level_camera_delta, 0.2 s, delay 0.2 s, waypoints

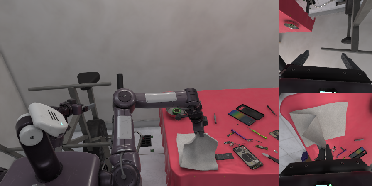R 254 791 823, 28 95 13, 14 -18 97, 3. L -361 638 947, 32 37 87, -94 0 35, 110. Camera 940, -5 53 85, 100 9 0

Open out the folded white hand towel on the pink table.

R500500500500500500497 L501500500500500500500
